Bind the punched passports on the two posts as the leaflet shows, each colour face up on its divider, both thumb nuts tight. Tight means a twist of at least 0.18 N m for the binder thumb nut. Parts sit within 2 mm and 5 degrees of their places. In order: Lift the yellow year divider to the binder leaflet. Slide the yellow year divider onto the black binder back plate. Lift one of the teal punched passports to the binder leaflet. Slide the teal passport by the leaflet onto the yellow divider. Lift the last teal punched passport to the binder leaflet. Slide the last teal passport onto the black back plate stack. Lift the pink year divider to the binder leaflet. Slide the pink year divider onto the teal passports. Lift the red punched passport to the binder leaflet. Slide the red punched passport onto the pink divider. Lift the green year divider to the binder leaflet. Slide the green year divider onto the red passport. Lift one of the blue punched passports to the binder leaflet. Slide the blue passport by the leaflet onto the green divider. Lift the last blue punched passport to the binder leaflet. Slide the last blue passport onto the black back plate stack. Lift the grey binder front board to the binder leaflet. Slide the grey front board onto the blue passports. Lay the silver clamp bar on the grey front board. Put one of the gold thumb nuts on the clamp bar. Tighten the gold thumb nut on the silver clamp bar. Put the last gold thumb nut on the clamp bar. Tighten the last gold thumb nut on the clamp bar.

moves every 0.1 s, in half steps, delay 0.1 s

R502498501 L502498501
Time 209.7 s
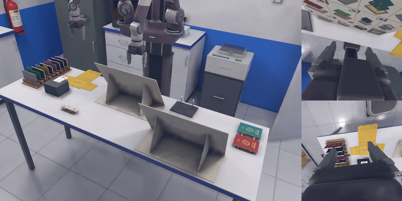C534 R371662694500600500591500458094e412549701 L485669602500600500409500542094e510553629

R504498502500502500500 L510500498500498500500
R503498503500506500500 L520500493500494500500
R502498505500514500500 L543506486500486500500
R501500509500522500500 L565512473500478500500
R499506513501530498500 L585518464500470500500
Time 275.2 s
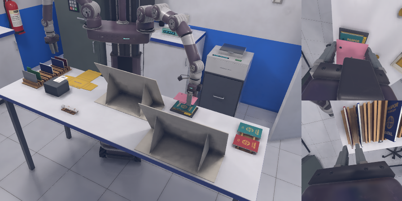C534 R321695700508600496453500412024e341573696 L571708563500600500451500413089e543600602

L500510500499498502500
L500510500
L502510501
L501510503
L499510502
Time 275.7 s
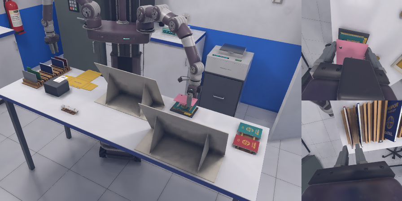C534 R321695700508600496453500412024e341573696 L571711563499600500452499412089e544603602

L500510500
L500510500
L500508500
L500506500
hold
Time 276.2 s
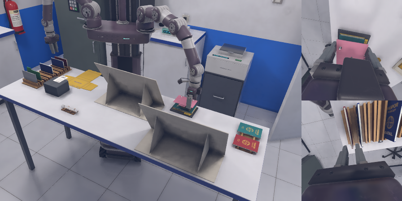C534 R321695700508600496453500412024e341573696 L571713563499600500452499412089e544606602

hold
R502514501 L500512500
R502530501 L501522503
R502546501 L501530503
R500552500 L500532500
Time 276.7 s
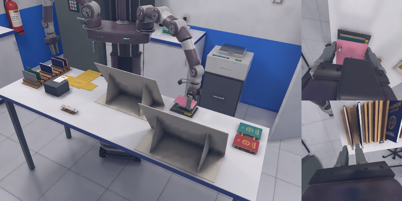C534 R321698700508600496453500412024e339576696 L571715563499600500452500412090e544608602

R502542501 L500522500498500499500
R500526500 L500512500
R500510500
hold
hold
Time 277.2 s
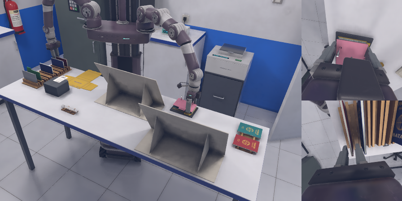C534 R321708700508600496453500412024e337584697 L571721563500600499452499412089e544613602

R500500500500500500476 L499498502500500500514
hold
hold
hold
hold
hold
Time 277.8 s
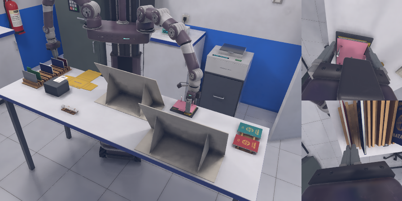C534 R321708700508600496453500412005e337584697 L571721563500600499452499412094e543613602

R501490503 L500494500
R502478501 L500484500
R500456500 L500464500
R500436500 L498446504
R500416500 L487430510500504504500
R501406498 L473426519499508508500
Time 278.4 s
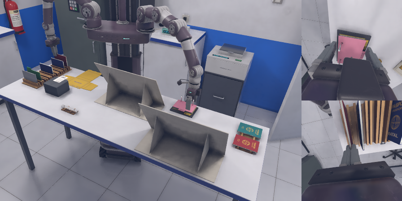C534 R321699700507600496453500412005e339576696 L571714563500600499452499412094e543605602

R508404492501502498500 L451434534497514512500
R520412484502504496500 L432446547497518516500
R536430465505510493500 L420454555497522518500
R554446449506514490500 L414458559498524521500
R565458434510518487500 L412458560498524521500
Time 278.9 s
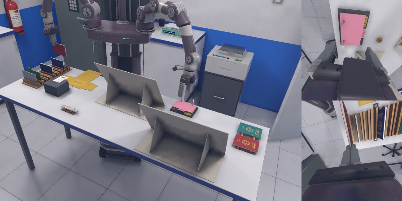C534 R325677696508600498450502413005e350557690 L557698572490599496441491420094e540584606

R572464426511520485500 L412458560497522523500
R576468421511520485500 L412456560497522523500
R576468421510520487500 L412456560495524522500
R575468421510520487500 L412458560495524522500
R575468419510520487500 L411460556498522521500
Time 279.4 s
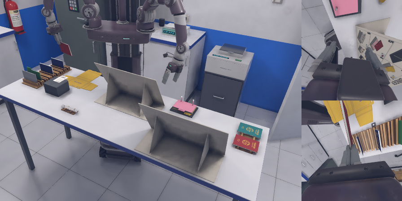C534 R344667677519598506437517424005e360547675 L534687587472596496429476434094e534569613

R577466420510520487500 L413460546499520519500
R576466421509522484500 L415462538497518518500
R578468422509522484500 L417464532497518516500
R577470424511522485500 L418466530498516514500
R585474432511522485500 L419464529498516514500
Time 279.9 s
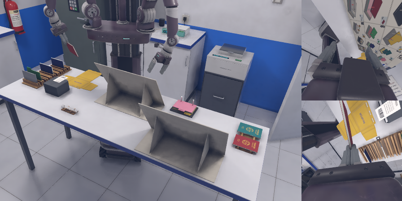C534 R363659657530594513427532439005e372541662 L512677598458591499423463448094e525560618

R592480441511524483500 L421464528496516516500
R601486456512528481500 L420464529497516516500
R606492464512530481500 L419466529498514514500
R612494471515530480500 L419466529498514514500
R613494474515530480500 L419466529496516516500
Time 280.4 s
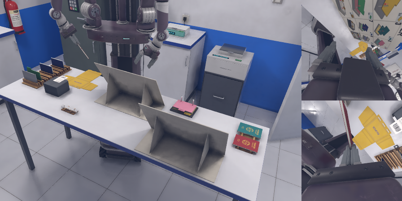C534 R388654642545588516421548461005e380540653 L491669605448585504421453460094e514553622

R613496474515532480500 L419464529496516516500
R613498474515532480500 L421464528496516516500
R613498474516532478500e517510481 L421464528498516514500e461482505
R612496471516532478500 L420466529498516514500
R606496471517530481500 L420468529498514514500
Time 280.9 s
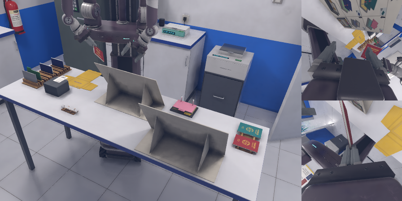C534 R418654636562577514423563491005e389543644 L470660611439579509422443473094e502548626

R593496476513526484500 L424474527496512514500
R568496483508520486500 L434486522497510512500
R543496490506514492500 L447498519498508510500
R521496496502508494500 L464506513
L478510506
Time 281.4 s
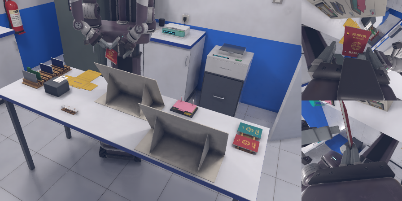C534 R439654630573568510431572513005e398547638 L451656617434573514425436482094e493547629

L490508504
hold
R502500501
hold
hold
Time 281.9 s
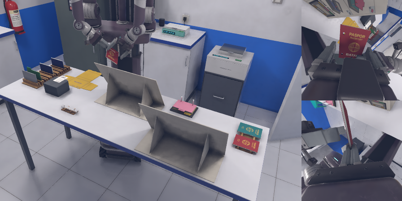C534 R440654630574567509433573514005e398547638 L448657618433573514426435482094e491549628

hold
L496502500
L491504501
L487510501497500501500
L484514502
L486514503
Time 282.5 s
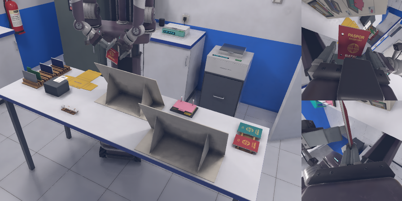C534 R440654630574567509433572514005e398547638 L447659618433573514426435483094e490550627

L488512503
L490508502
L494504504
hold
hold
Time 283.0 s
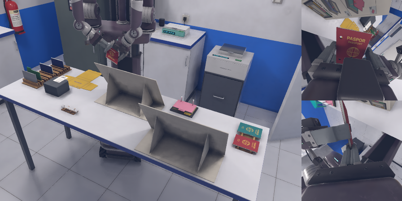C534 R440654630574567509433572514005e398547638 L443662618432573514426435483094e487553626

hold
L499498502500500500482
hold
hold
hold
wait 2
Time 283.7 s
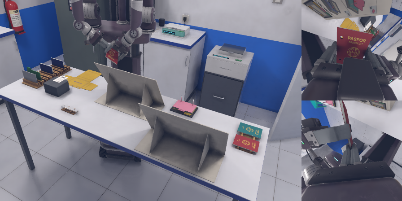C534 R440654630574567508433572514005e398547638 L443662618433573513426435483087e487553626

hold
hold
R501500503500500500519
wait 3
R497494501
R489488500
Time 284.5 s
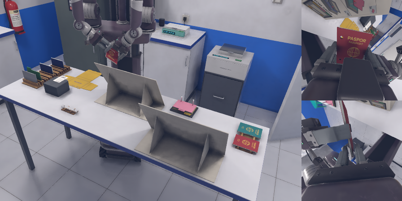C534 R440654630574567508433572514024e398547638 L443662618432573513426435483087e487553626

R475482503499498502500
R456474506498496504500
R435476510496490505500 L507500499
R417484517492482510500 L519504495499496497500
R406494523488478512500 L540510488500492494500
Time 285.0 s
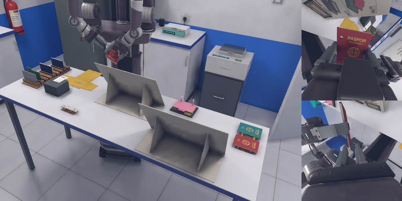C534 R431649630572569509431571511024e393543643 L444662618432572513426434483087e487553626

R400500527485474515500 L563516483502488490500
R396502530484472517500 L584520477504486486500
R394504531485470520500 L596524473504484484500
R392504530485470520500 L601526471505482483500
R392502530486470518500 L603528472505482483500
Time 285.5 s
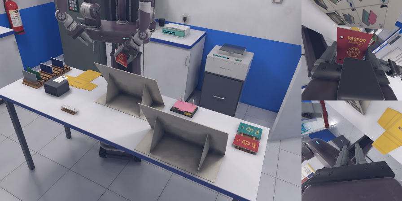C534 R404648636561578513423562485024e384540651 L461666613437577508424441474087e498554622

R392502530486472518500 L601530471503482482500
R392502530486472518500 L602528469503482482500
R391504528486470518500 L602526469504482480500
R390508523486472518500 L605526468506482481500
R393514518486474518500 L605528468505482483500
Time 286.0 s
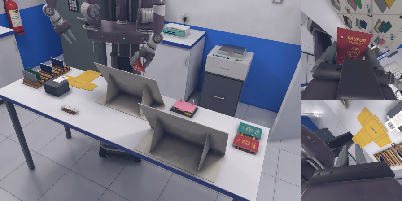C534 R375649643545588514422547458024e377539657 L488673605448585502422453459087e513557619

R394522510489476517500 L605528468503482482500
R396530504489476515500 L604528465503480482500
R397538502489478515500 L601528462504480480500
R395540501489478515500 L597530456504478480500
R396540500487480514500 L593532450505476478500
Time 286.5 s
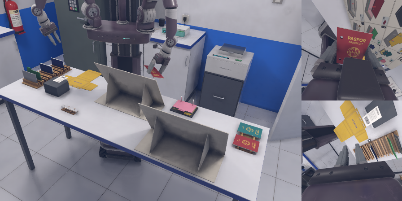C534 R348656645531594511428531438024e365545657 L515681597461592498424467444087e527562616

R396540500487480514500 L590534447505476478500
R397540498487480514500 L590536445505476478500
R397540498487478514500 L591536443505476478500
R397542498487480514500 L591536443506476476500
R397542498487480514500 L591536443504476476500
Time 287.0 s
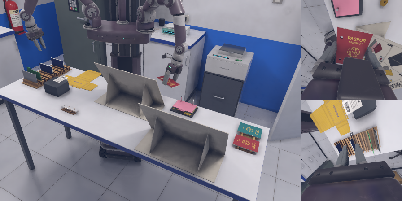C534 R320666644520598505439516423024e350556657 L539690583478598497434483427087e535571610

R399540499487480514500 L589534444503476477500
R408544498489482515500 L583534448502478479500
R425552499491486511500 L571536456503480482500
R446560499494490508500 L550540469502486486500
R469564502495494507500 L529540482499492491500
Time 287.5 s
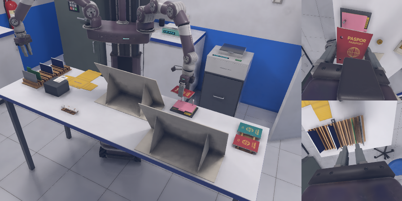C534 R296678643510599498451503413024e337572658 L560700570496600500448498414087e540586603

R486558503 L514534493
R497542503498498504500 L507524499
R502524501 L502514501501500498500
R504510502
hold
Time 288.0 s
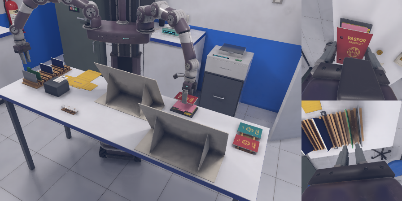C534 R292691643508600496454500411024e333583658 L564707567500600500451500413087e541595602

hold
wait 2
L501500503
L501502503
L501506503
L502508501498500499500
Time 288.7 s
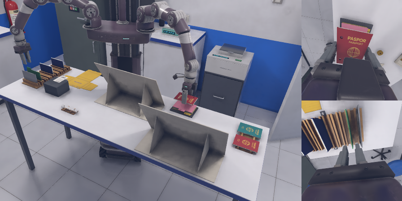C534 R292691643507600496453500411024e333583658 L564708567500600500451501413087e541595601

L502508501
L501510503
L499510502
L499510502
L502510501
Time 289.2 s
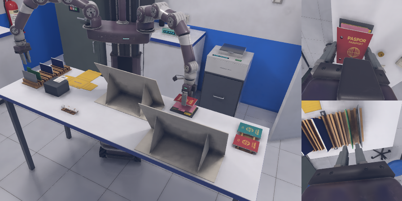C534 R292691643507600496453500411024e333583658 L564711567501600500451500413087e541597601

L502510501
L502508501
L501506503
L499506502
hold
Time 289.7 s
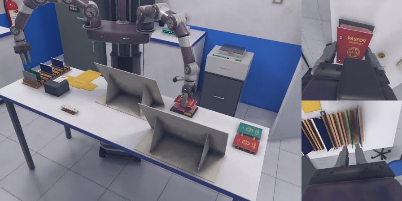C534 R292691643507600496453500411024e333583658 L564713567501600500451501413087e541599601

R502498501
hold
hold
R499514502 L501506503
R501530503 L501516503
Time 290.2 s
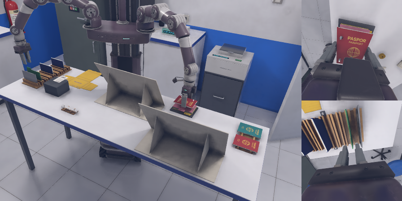C534 R292691643507600496454500411024e333583658 L564714567501600500451500413087e541600601

R502548501 L499522502
R500554500 L499524502
R502544501 L502518501
R501524503 L502510501
R501510503
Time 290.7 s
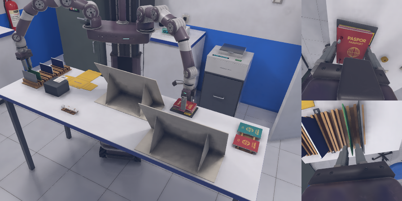C534 R292703643508600496453500411024e331592657 L564719567501600500451500413087e541605601

hold
hold
R502498501500500500476 L499498502500500500514
hold
hold
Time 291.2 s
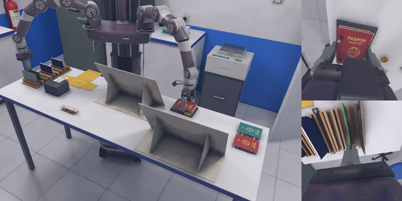C534 R292704643507600496453500411002e331594657 L564720567501600500451500413094e541606601

R499498502
hold
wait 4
R503496503
hold
hold
